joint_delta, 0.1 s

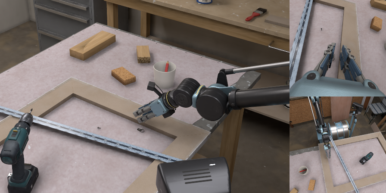R joints -94 0 115 -8 43 9, 239 688 74, 4 73 -68, 100 -5 0, 23. Camera -874 -54 1044, 69 46 -55, 56 -83 1

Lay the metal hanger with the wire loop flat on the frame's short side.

R490507513490501515500
